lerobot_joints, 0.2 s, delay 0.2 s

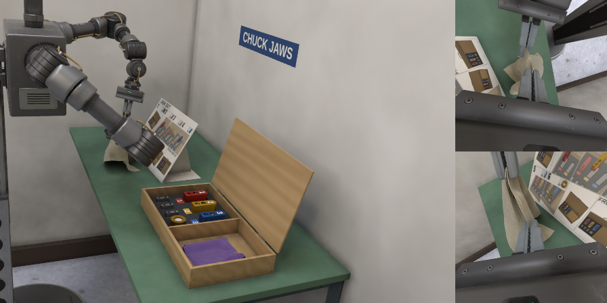R joints 52 26 -101 119 4 -37 -125, 400 75 184, 36 81 -45, 91 -41 0, 2. L joints 101 26 -110 116 -59 17 -116, 410 116 263, -24 -23 -94, -88 46 12, 2. Torso joints 922. Base. Camera -77 -1770 880, 44 83 -35, 90 -43 12
{"right_j1.pos": 52.1, "right_j2.pos": 26.4, "right_j3.pos": -100.9, "right_j4.pos": 119.3, "right_j5.pos": 3.7, "right_j6.pos": -37.5, "right_j7.pos": -125.2, "right_grip.pos": 2, "left_j1.pos": 101.2, "left_j2.pos": 26.1, "left_j3.pos": -110.3, "left_j4.pos": 116.2, "left_j5.pos": -58.6, "left_j6.pos": 16.7, "left_j7.pos": -115.5, "left_grip.pos": 2, "t1.pos": 922.3, "forward.pos": 0.0, "left.pos": 0.0, "turn_left.pos": 0.0}

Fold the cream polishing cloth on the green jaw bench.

{"right_j1.pos": 52.1, "right_j2.pos": 26.4, "right_j3.pos": -100.9, "right_j4.pos": 119.3, "right_j5.pos": 3.7, "right_j6.pos": -37.5, "right_j7.pos": -125.2, "right_grip.pos": 0, "left_j1.pos": 101.2, "left_j2.pos": 26.1, "left_j3.pos": -110.3, "left_j4.pos": 116.2, "left_j5.pos": -58.6, "left_j6.pos": 16.7, "left_j7.pos": -115.5, "left_grip.pos": 2, "t1.pos": 922.3, "forward.pos": 0.0, "left.pos": 0.0, "turn_left.pos": 0.0}
